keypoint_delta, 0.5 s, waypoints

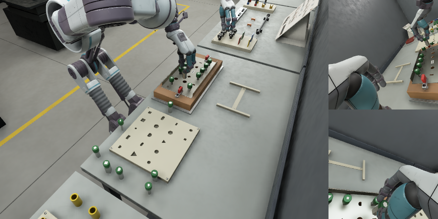R 95 566 838, 3 100 -2, 53 -3 -85, 13, tips 21 42 153, 34 73 155, 8 77 154. L 357 539 1199, 7 91 -40, -15 41 90, 50, tips 21 -23 154, 30 -93 154, 6 -93 154. Base. Camera 1567, 0 71 70, 100 0 0

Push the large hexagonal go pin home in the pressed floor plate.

R468530553505500489487500507t502516495i498491497m500492497 L499500500502499496500502504t500500500 B500499500
